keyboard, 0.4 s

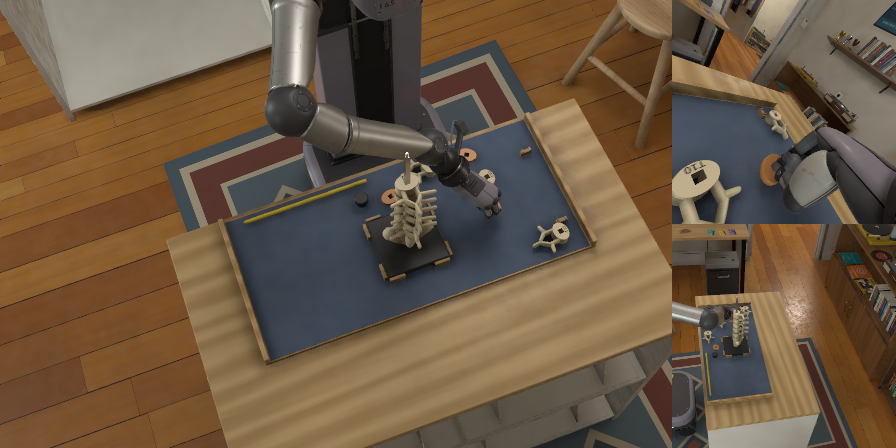R 185 1635 812, 22 97 2, 75 -16 -64, 0, tips 18 37 67, 14 42 105, 5 37 63, -8 34 56. Base. Camera 2475, -7 90 43, 100 7 0

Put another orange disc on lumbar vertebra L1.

> d3 f12 s3 index 0 -1 0
